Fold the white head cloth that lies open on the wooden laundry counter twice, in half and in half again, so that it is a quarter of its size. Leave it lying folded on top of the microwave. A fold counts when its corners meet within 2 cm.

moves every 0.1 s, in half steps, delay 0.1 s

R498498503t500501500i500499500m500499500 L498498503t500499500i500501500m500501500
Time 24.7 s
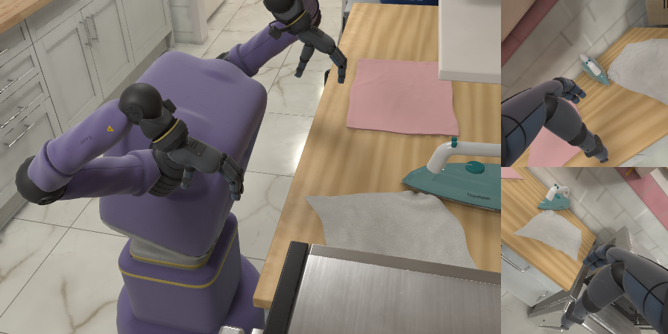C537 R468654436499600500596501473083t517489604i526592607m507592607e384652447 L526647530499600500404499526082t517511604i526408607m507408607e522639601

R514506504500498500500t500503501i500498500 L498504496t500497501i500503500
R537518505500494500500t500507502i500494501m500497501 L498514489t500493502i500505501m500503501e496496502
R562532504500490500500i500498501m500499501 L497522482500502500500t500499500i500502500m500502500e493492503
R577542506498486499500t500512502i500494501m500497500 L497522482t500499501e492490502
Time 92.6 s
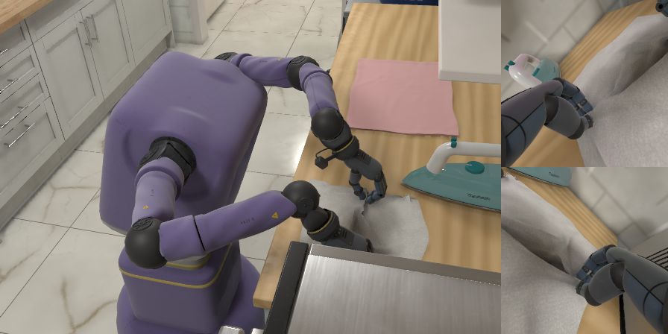C537 R534706431501600499596499471003t518534603i526552604m507552604e437672422 L549705485501600500406501534003t518467603i526448604m507448604e519666569

Ri500500501 Lt499504502
Rt499495501i500501501 L498506503t500505501i500499501
Rt499491502i500504501m500505501 Lt500508502i500495501m500495501
Rt499488502i500508501m500508501 Lt499512502i500492501m500492501
R497506501t500487502i500508501m500508501 L496504502t499513502i500491501m500491501
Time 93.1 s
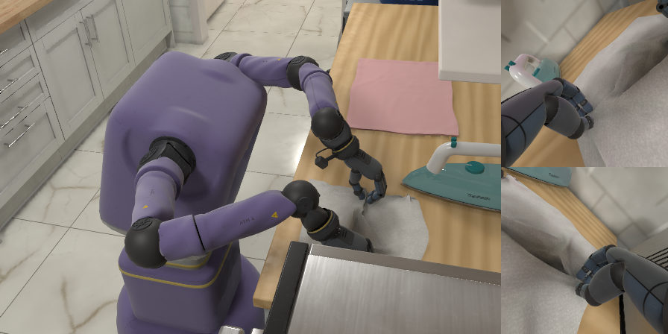C537 R534705431501600499596499471005t517532604i526553605m507553605e437672422 L550704485501600500406501534005t518468604i526448605m507448605e519666569

R497506501t500487502i500507501m500507501 Lt499514502i500492501m500492501
Rt500487502i500505501m500505501 Lt499513502i500494501m500494501
R496506502t500488501i500504501m500504501 Lt499513502
R496506502t500489501i500503501m500503501 L496504502t499512501
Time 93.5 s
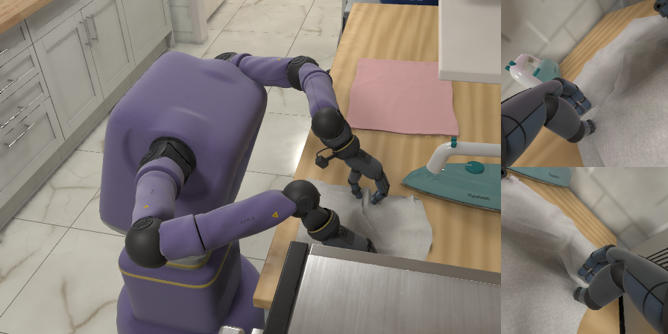C537 R534705431500600499596499471024t517523605i526562606m507562606e437672422 L550704485501600500406501534023t517476605i526438606m507438606e519666569

Rt500500501i500496500m500496500 Lt500501501i500504500m500504500
R496504502t500504501 Lt500498500
Rt500506500i500497500m500497500 L494504501t500496500i500510500m500510500
Rt501513497i500493498m500496499 Lt500496500i500505500m500505500
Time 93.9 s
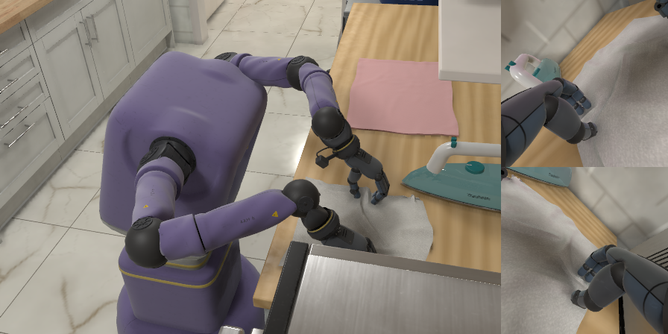C537 R533705431500600499596500471024t517520606i526559606m507559606e437672422 L549704485500600500406500534022t516479605i526440606m507440606e519666569

Rt502524492i500485494m500492497 Li500505500m500505500
Rt503530488i500479491m500489496 Lt501496500i500503500m500503500
Rm500492497 Li500505500m500505500
R499500502i500486494m500495499 L498502503t501495500i500505500m500505500
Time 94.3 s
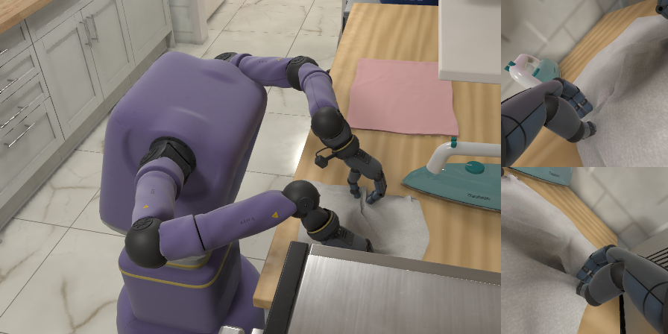C537 R533706431500600499596500471000t518540600i526549603m507549603e437672422 L549704485500600500406500534015t516478606i526447607m507447607e519666569

R499502502t502513494 Lt501494500i500505500m500505500
Rt502514494i500486494m500495499 L501502503t501494500i500505500m500505500
R499504502t502515493i500485493m500494499 Lt501493500i500505500m500505500
Rt502516492 L501504503t501493500i500505500m500505500
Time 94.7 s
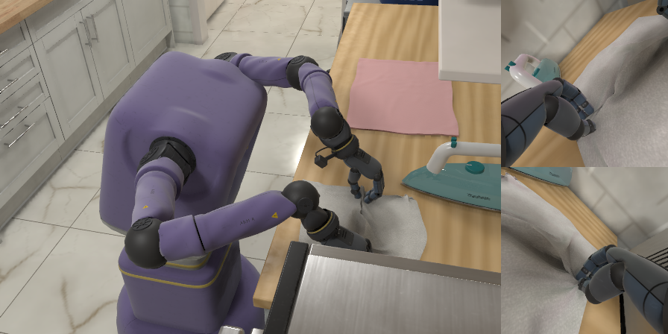C537 R533706431500600499596499471000t518541601i526548604m507548604e437672422 L549704485500600500406500535006t516474606i526453607m507453607e519666569

R499506502i500484492m500493498 Lt501492499i500505500m500505500
Rt502517491m500493497 Lt501491499i500505500m500505500
Ri500484491m500492497 Lt500491499
Rt503518490i500484491 Lt500492499i500501499m500501499
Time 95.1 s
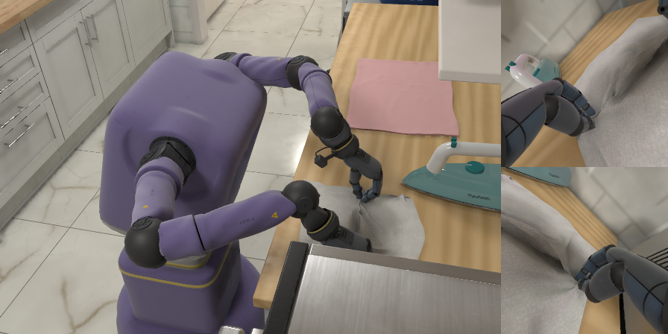C537 R534706431501600499596499471000t518541601i526547604m507547604e437672422 L549704485500600500406500535000t516471607i526457607m507457607e519666569

Lt501483494i500509495m500506497
L501492503t503472488i500517490m500511495
Ri500484491 L501480503t505464481i500523485m500514493
L493470503t504470485i500517489m500509495
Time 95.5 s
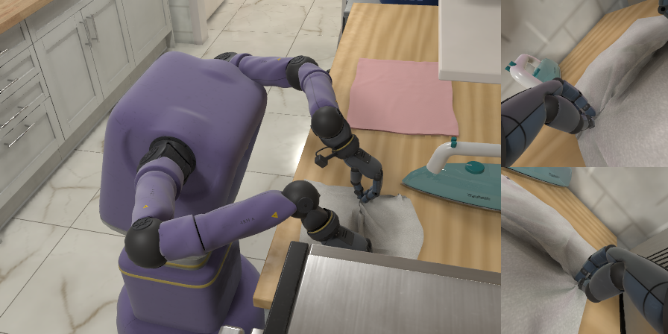C537 R534706431501600499596499471000t518541601i526546604m507546604e437672422 L549703485500600500406500534000t516469607i526458607m507458607e519666569

Ri500484491 L485468505t501493497i500495499m500489501
Rt503519490 L480476506t500522500i500474501m500469502
L479484508t500530500i500464500m500466501
Rm500492497 L484492506t500534499i500470499
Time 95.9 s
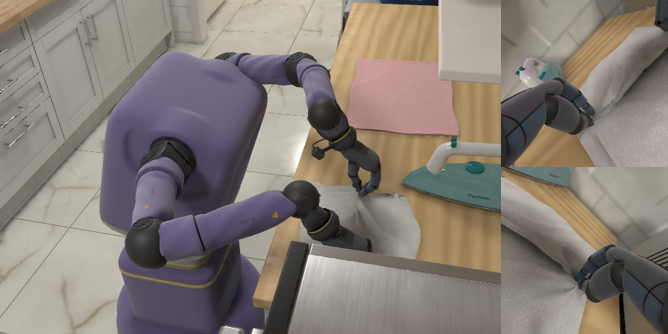C537 R534706431501600499596499471000t518541602i526546605m507546605e437672422 L546698485500600500406500534015t517474606i526443608m507443608e518662570

Ri500483490 L492496505t500520499i500482498m500484498
L498504503t500495499i500505499m500505499
Rt503519489 L498512503t500495500i500503499m500503499
Rt503520489m500491496 L499520502
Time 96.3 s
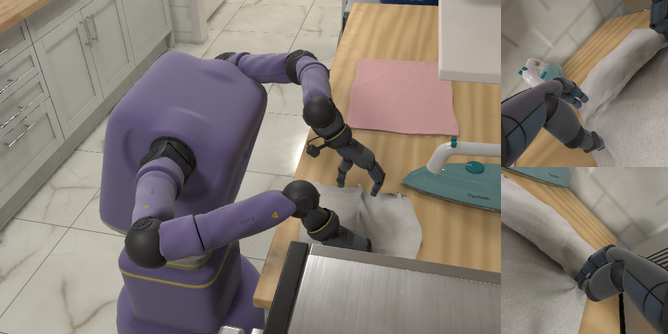C537 R534705431501600499596499471000t518541602i526546605m507546605e437672422 L545697486500600500406500535060t517498606i526423607m507423607e518662570

Ri500483490 L501524503
L499522502
L498516503
Ri500482490 L498510503
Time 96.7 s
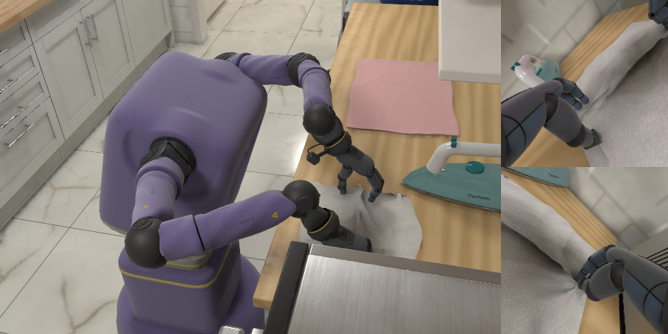C537 R534705431501600499596499471000t518541602i526546605m507546605e437672422 L545703486500600500406500534051t517493606i526426606m507426606e520665571

hold
L499500502t500501500i500501500
Ri500482489 Lt500496500i500504500m500502500
Rt503521488 Lt500492500i500507500m500504500
L498494503t500489499i500508499
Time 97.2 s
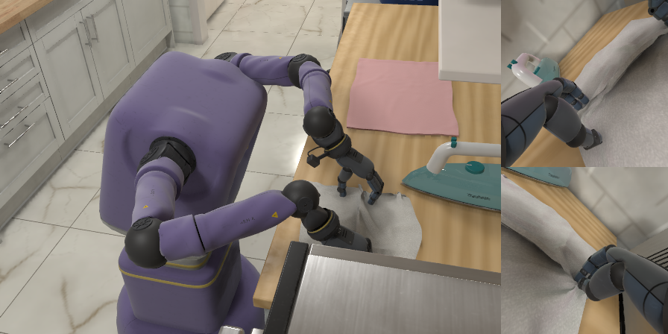C537 R534705431501600499596499471000t518541602i526546605m507546605e437672422 L545704486500600500406500534051t517493606i526427606m507427606e520665571

L498486503t500492499m500503499
L496484502t500495499i500505499m500503499
L492490502t500508500i500495500m500495500
L491500504i500494501m500494501
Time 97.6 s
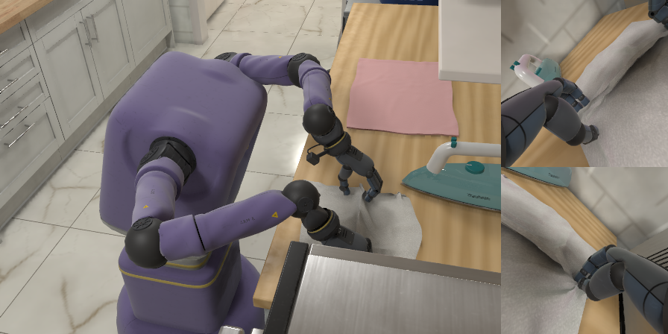C537 R534705431501600499596499471000t518541602i526546605m507546605e437672422 L544702486500600500406500534035t517484605i526433606m507433606e520664571

R499498502500500500500 L501498503
hold
hold
Rm500491496 L498496503
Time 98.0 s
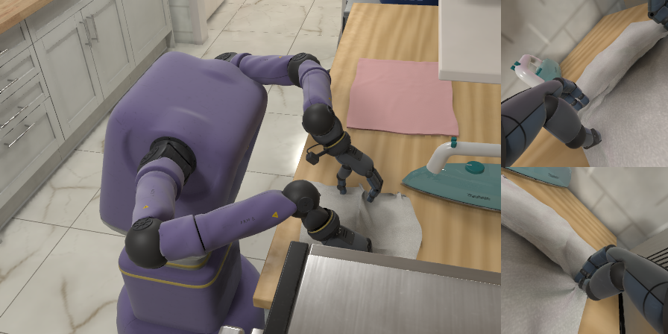C537 R534705431501600499596499471000t517542602i526545605m507545605e437672422 L545702486500600500406500534049t517492605i526427607m507427607e520665571

hold
hold
hold
L498502503
L498504503
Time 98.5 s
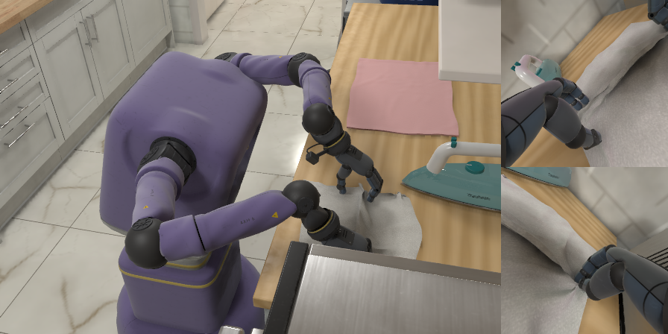C537 R534705431501600499596499471000t517542602i526545605m507545605e437672422 L545702486500600500406500534050t517493605i526427607m507427607e520664571

L499506502
L499504502
L498504503
L498502503t500498500i500501500
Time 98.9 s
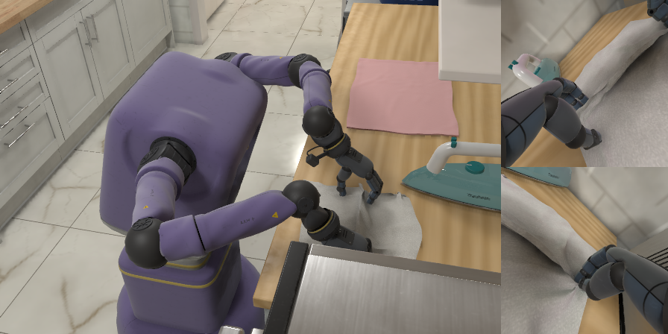C537 R534705431501600499596499471000t517542602i526545605m507545605e437672422 L545704486500600500406500534050t517493605i526427607m507427607e520665571

Lt500490499i500506499m500503499
L499500502t501480498i500513498m500507499
L498504503t502473495i500519496m500510498
L498504503t501480496m500508499
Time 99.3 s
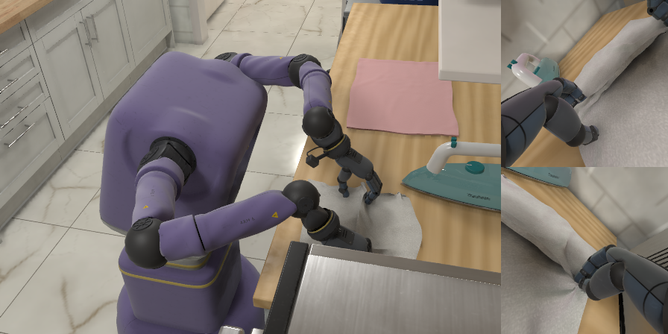C537 R534705431501600499596499471000t517542602i526545605m507545605e437672422 L545704486500600500406500534032t517481605i526433606m507433606e520666571

Lt500491498i500510498m500505500
L499502502t499501501i500505500
L498504503t499505503i500502501
Lt499506503i500500502m500498502
hold
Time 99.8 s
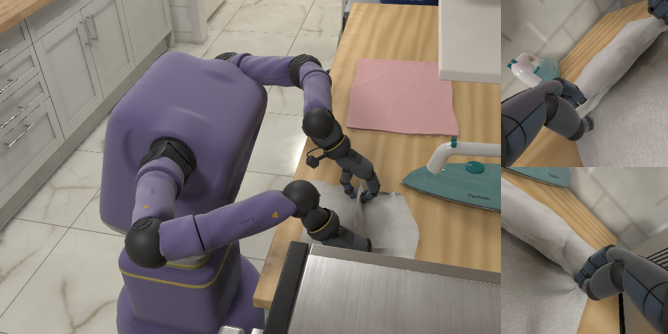C537 R534705431501600499596499471000t517542602i526545605m507545605e437672422 L545704486501600500406501534010t518469603i526443605m507443605e521666571

Lt500506502i500500501
Lt500508502i500498501m500497501
L496504502t499512502i500494501m500494501
Lt499514502i500492501m500492501
Lt499514502i500493501m500493501
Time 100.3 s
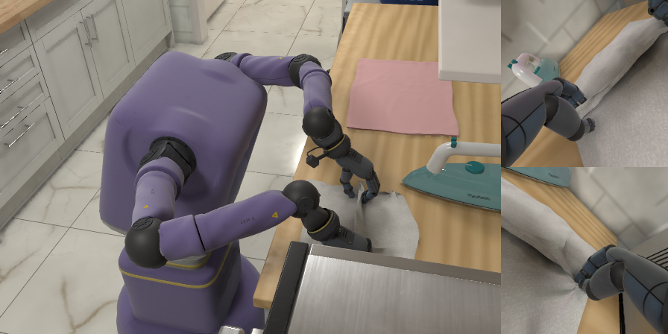C537 R534705431501600499596499471000t517542602i526545605m507545605e437672422 L545704486501600500406501534018t517473604i526440606m507440606e521666571

Lt500514501i500495500m500496500
L496504502t500513501i500497500m500499500
Lt500513500i500499500
Lt500501500i500501500
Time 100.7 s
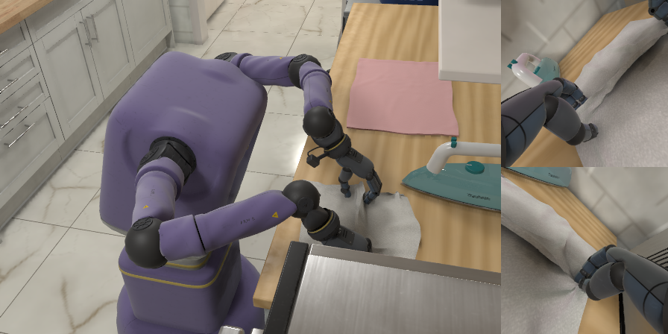C537 R534705431501600499596499471000t517542602i526545605m507545605e437672422 L545704486500600500406500534033t517483605i526434606m507434606e520666571

Lt501486498i500508498m500504499
Lt502473494i500515496m500508498
L498502503t503466488i500521492m500511497
Lt503474490i500518493m500508498
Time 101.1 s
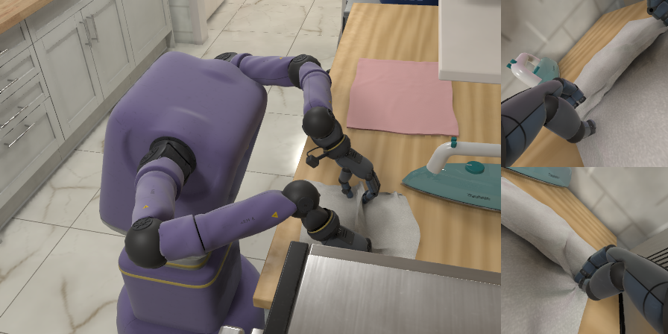C537 R534705431501600499596499471000t517542602i526545605m507545605e437672422 L545704486500600500406500534011t518469603i526442605m507442605e520666571

L498500503t502485494i500514495m500505499
L498500503t501492497i500511496m500503500
L498502503t501493498i500510497m500503500
L499504502t500497500i500509498m500502500
Lt500501502i500505499m500501501
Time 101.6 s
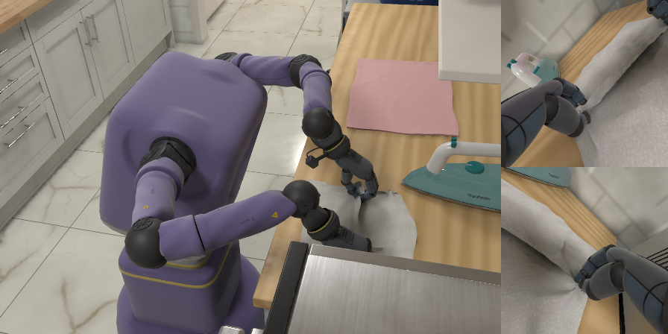C537 R534705431501600499596499471000t517542602i526545605m507545605e437672422 L545705486501600500406501534000t518459600i526447604m507447604e521666571

Lt500497500i500508498m500502500
Lt501493498i500510497m500504500
Lt502487494i500513495m500506499
Lt503482490i500516492m500507497
Lt503481490i500517492m500508497
hold
Li500517491m500508497
Lt503481490i500518491m500509497
hold
R499494502 L495502504
R498484503 L495492504t503480489
R498472503 L498480503
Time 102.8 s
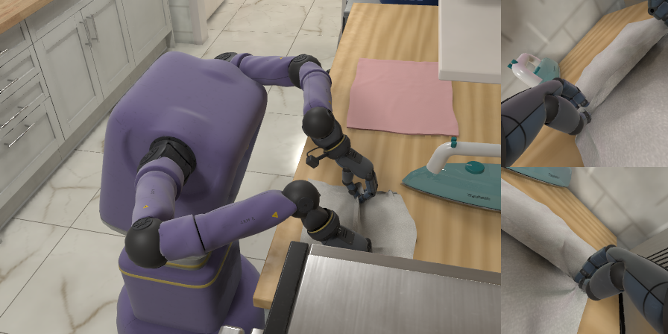C537 R534705431501600499596499471000t517542602i526545605m507545605e437672422 L545704486501600500406501534000t517460602i526449606m507449606e521666571

R498464503 L498468503i500519490m500510496
R498466503 L498468503
R498474503 L498474503
R499482502 L498482503t503479489
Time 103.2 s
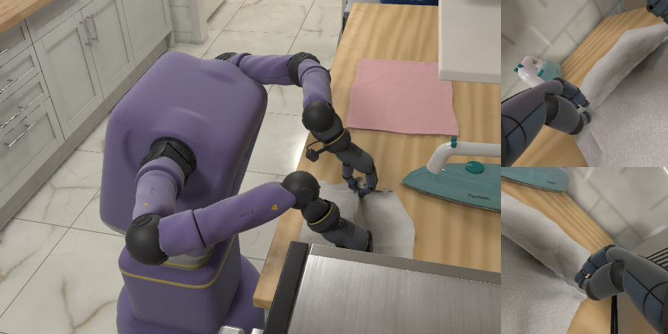C537 R534699431501600499596499471000t517542602i526545605m507545605e438669423 L545699486500600500406500534000t517460602i526449606m507449606e519663570

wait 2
Lt503479488m500511495
Li500520489
R498496503t503518489i500484490m500493496
R497496508t502506497i500494496m500501499 L501500503
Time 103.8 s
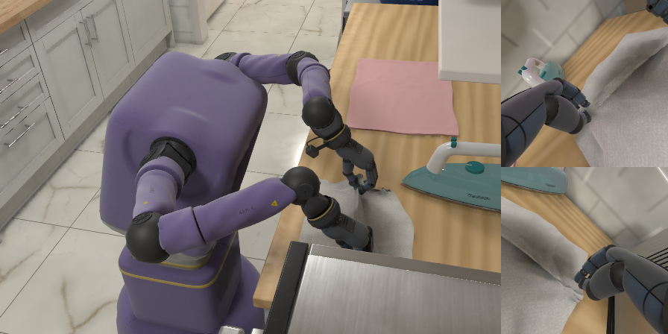C537 R534697431501600499596499471000t517542602i526545605m507545605e438669423 L544697486500600500406500534000t517460603i526449606m507449606e519663570

R497498512t500485503i500511500m500509500 L501504503
R497502512t500474504i500519501m500519501 L499508502
R498504511t499475503i500518501 L500510500
R497510508i500512501m500512501 L500512500
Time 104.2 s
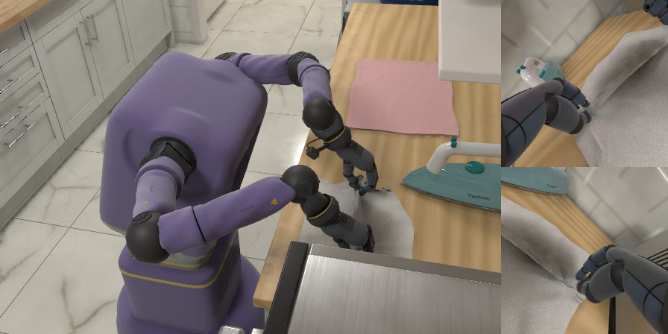C537 R534698432501600499596499471015t517527605i526557606m507557606e438669423 L545699486500600500406500534000t517460603i526449606m507449606e519664570

R498516503t500493500 L500514500
R499520502 L500514500
R499522502 L499510502
R498518503 L499506502
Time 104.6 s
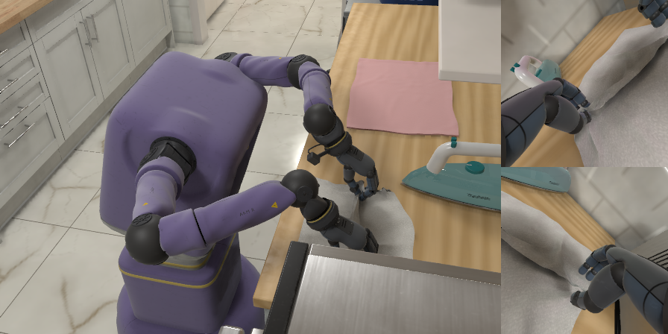C537 R534702433501600499596499471034t517516605i526565606m507565606e437670422 L545702485500600500406500534000t517460603i526449606m507449606e520666570

R498510503 L499504502
hold
R499498502
hold
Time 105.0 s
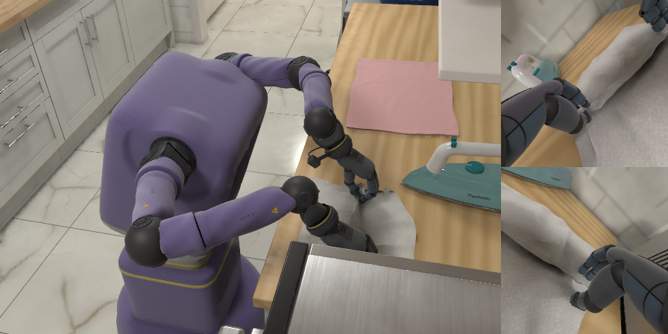C537 R533705433501600499596499471034t517515606i526565606m507565606e437671422 L545704485500600500406500534000t517460603i526449606m507449606e520666570

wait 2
R498500503 L498500503
R498502503 L498502503
R499502502 L500502504
R499504502 L500502504
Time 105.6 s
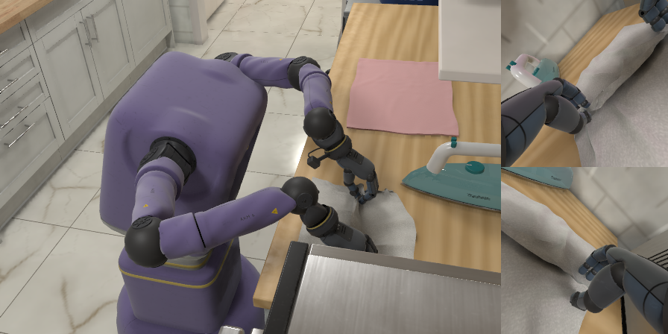C537 R533705433501600499596499471034t517516605i526565606m507565606e437671422 L545704485500600500406500534000t517460603i526449606m507449606e520667570

L499504502
Rt500496500i500503500m500503500 Li500519490
Rt500495500 L499498502t502488494i500513493m500507497
Ri500503500m500503500 L499496502t500503500i500504498m500502499
Rt500495500 L499494502t499512502i500499500m500499500
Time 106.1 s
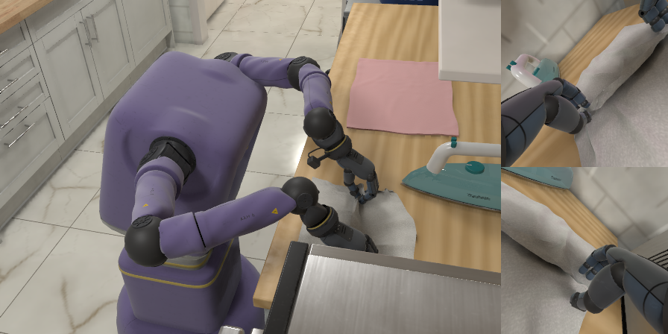C537 R534705433501600499596499471038t517514605i526567606m507567606e437671422 L545704485500600500406500534000t517460603i526449606m507449606e520667569

R496504502 L498494503t499513503
Rt500495501 Lt500512503i500498501m500498501
Rt501492500i500504500m500504500 Lt500511502i500493501m500493501
Rt501492500 L499498502t500506500
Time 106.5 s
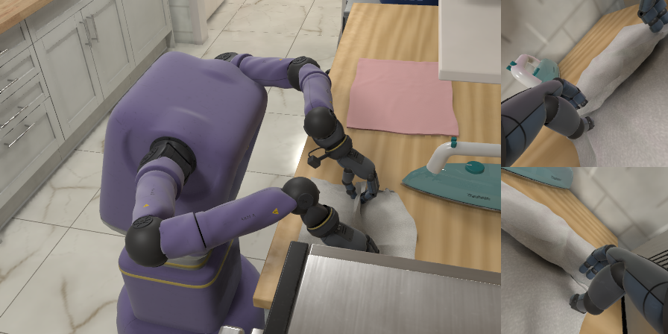C537 R534705433501600499596499471040t516512605i526568606m507568606e437671422 L545704485500600500406500534007t516472605i526448606m507448606e520667570

Rt501492500i500503500m500503500 L501502503i500495500m500495500
hold
R498502503 L498504503
Rt500499500
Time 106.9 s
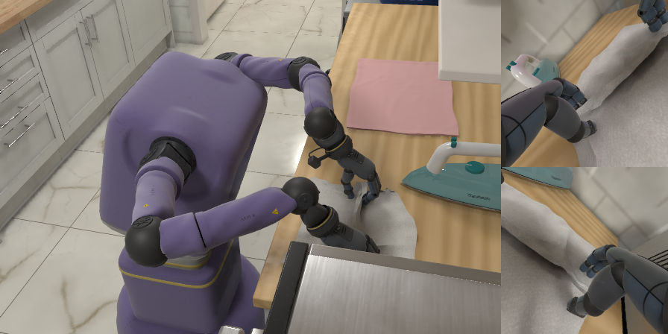C537 R534705433501600499596499471051t517505605i526572606m507572606e437671422 L546704485500600500406500534019t517477605i526442607m507442607e520667570

Rt500496500i500504500m500504500 Lt500507501i500493500m500494500
R497504501t500497500 Lt500508501i500492500
Ri500503500m500503500 L501504503t500509501i500492500
Lt500509500i500497500
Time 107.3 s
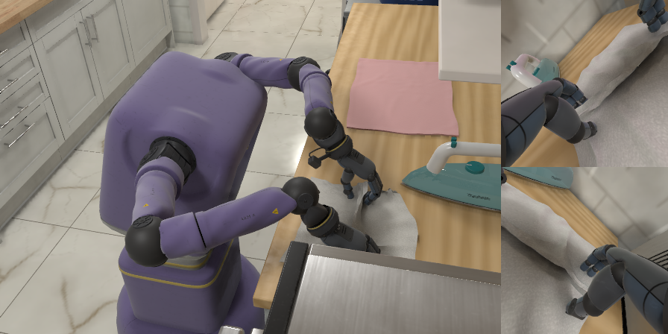C537 R534705433501600499596499471057t517503605i526575606m507575606e437671422 L546704485500600500406500534027t517480605i526437607m507437607e520667570

Rt500500501 L496504502t500508500i500500499
Lt500507500i500501500
Rt500497500i500503500m500503500 L496502502t500512500i500495500m500495500
hold
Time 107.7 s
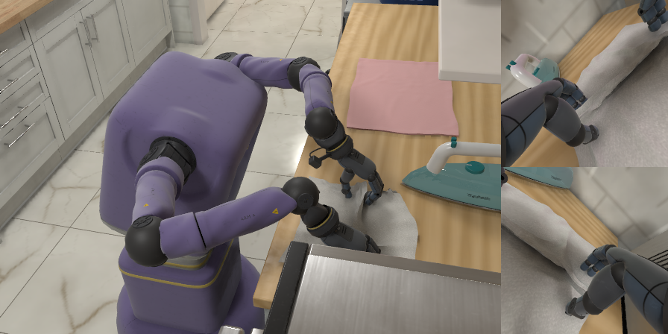C537 R534705433501600500596499471058t517502606i526575606m507575606e437671422 L546704485500600500406500534035t517486605i526435606m507435606e520667569

Ri500503500m500503500 Lt500510500
R498502503
Rt500496499i500504500m500504500 Lt501509499i500493500m500494500
Rt500496500 L499502502i500492500m500494500
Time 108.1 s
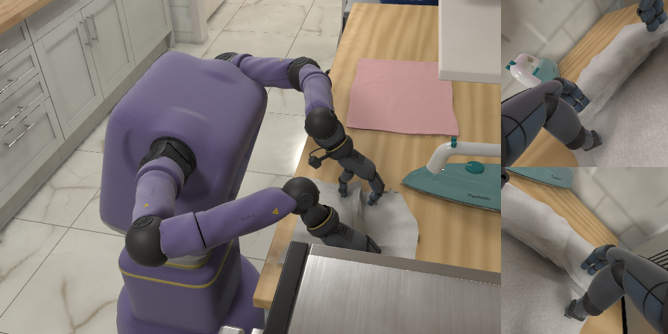C537 R534705433500600499596499471063t517500606i526578606m507578606e437671422 L546704485500600500406500534049t516495605i526431606m507431606e520667569

R497502501 Li500492500
R497502501 Lt500502500i500494500
Rt500496500i500504500m500505500 L498502503t500506500i500489500m500493500
R498504503m500504500 Lt500505500i500489499
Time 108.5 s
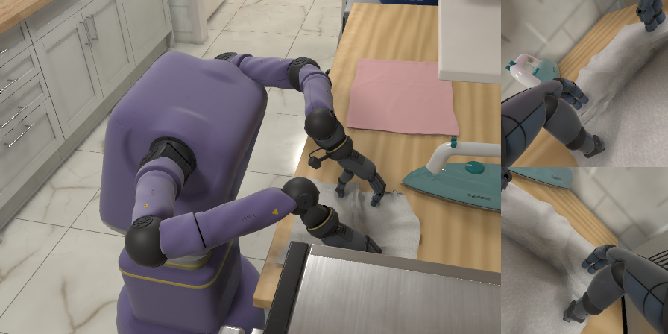C537 R534705433501600499596499471071t517495606i526582606m507582606e437671422 L546704485501600500406501534064t517502605i526423606m507423606e520667569

L499504502i500490499m500496500
Rt501499500 Lt500501500
Rt501497499i500504500m500505500 L499502502t500505500i500489499m500497501
R497504501 Li500489499
